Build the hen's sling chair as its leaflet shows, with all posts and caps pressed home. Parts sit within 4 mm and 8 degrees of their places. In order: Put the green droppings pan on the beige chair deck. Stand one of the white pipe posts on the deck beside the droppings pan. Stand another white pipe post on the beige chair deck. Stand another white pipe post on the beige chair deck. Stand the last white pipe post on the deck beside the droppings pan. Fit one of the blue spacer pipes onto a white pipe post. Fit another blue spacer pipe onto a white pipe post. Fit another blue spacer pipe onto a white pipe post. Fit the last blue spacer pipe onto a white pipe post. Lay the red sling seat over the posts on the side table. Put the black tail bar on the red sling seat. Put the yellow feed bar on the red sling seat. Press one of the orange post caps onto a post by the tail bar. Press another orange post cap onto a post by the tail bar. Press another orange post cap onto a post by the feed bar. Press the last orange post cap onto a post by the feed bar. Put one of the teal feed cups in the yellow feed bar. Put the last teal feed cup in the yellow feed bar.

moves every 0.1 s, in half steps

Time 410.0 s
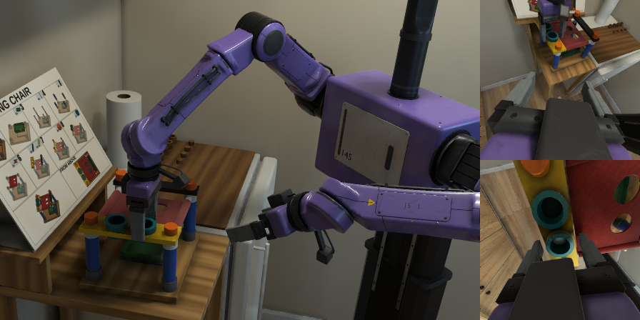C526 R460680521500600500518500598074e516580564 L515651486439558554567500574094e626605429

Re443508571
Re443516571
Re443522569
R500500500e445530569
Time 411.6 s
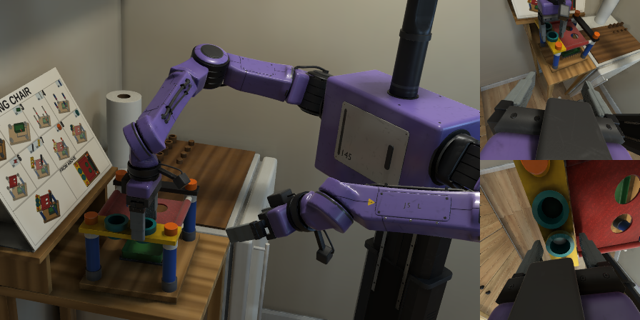C526 R460680521500600500518500598074e488611598 L515651487439558554567500574094e626605429

R498494502
R498486500e497534508
R498466502e500502504
R502448502e501486506
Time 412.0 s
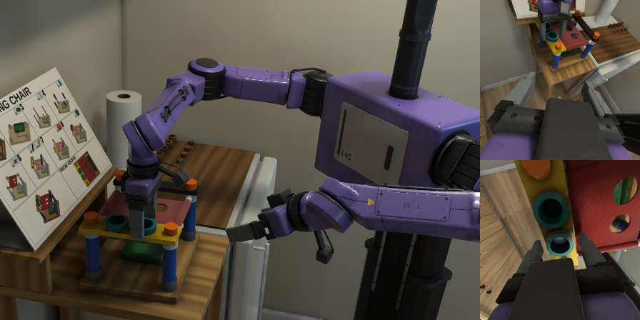C526 R460678521500600500518500598074e487618599 L515651487439558554567500574094e626605429

R508430519e502470520
R516420540e504464543
R529428571e508468581
R540444602e514480610
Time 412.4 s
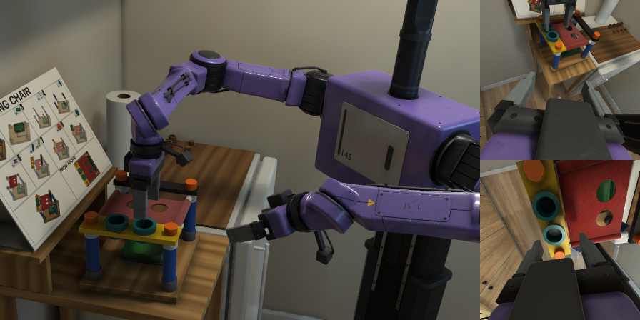C526 R461667525500600500518500598074e488613605 L515651486439558554567500574094e626605429

R550462625
R557472636
R557476640
R555478640
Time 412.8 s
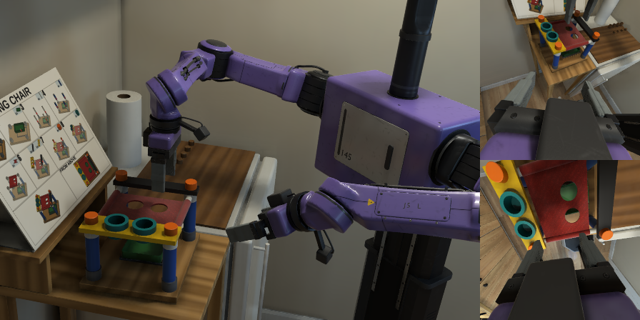C526 R469661545499600499518501598074e492612625 L515651487439558554567500574094e626605429

R553478640
R555478640
R559478640
R565478639
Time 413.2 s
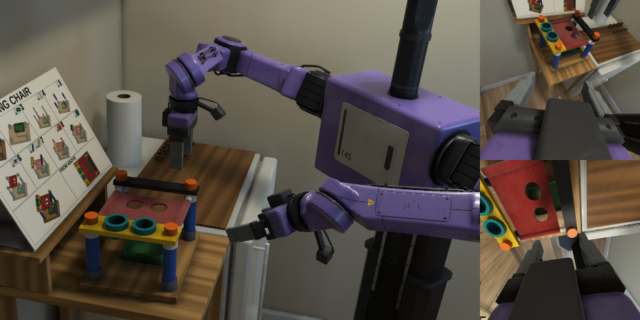C526 R477658566499600499518501598074e502615646 L515651487439558554567500574094e626605429

R565482635
R562484627
R554488612e593550573 Le500500500
R541490592
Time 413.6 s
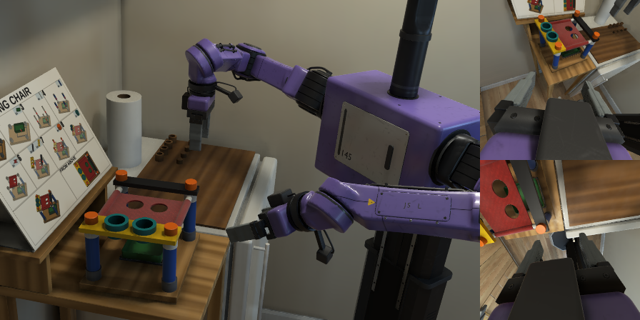C526 R486655586499600499518501598074e517623661 L515651487439558554567500574094e626605429

R530492569
R520492548
R511494529
hold
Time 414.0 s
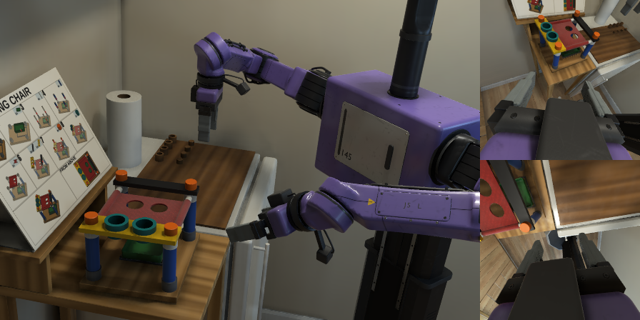C526 R490653596500600500518501598074e526627666 L515651487439558554567500574094e626605429

hold
hold
hold
hold
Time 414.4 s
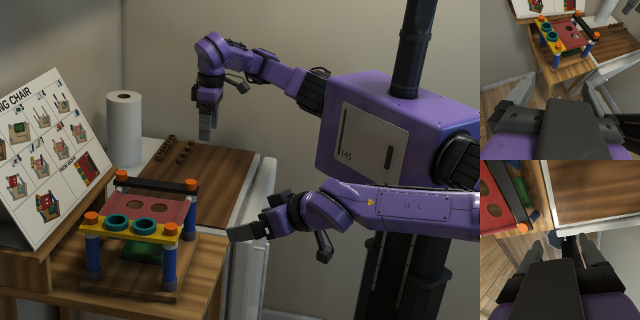C526 R491653596500600500518500598074e526627666 L515651487439558554567500574094e626605429

hold
hold
hold
hold
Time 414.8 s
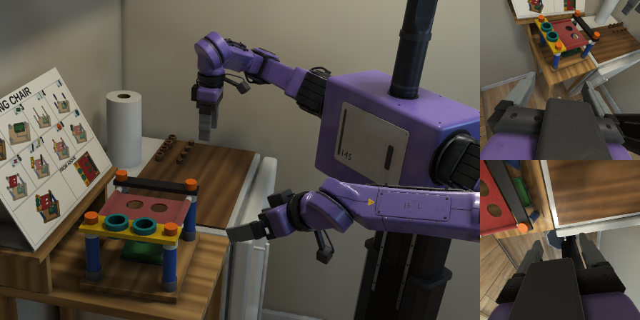C526 R491653596500600500518500598074e526627666 L515651487439558554567500574094e626605429

done
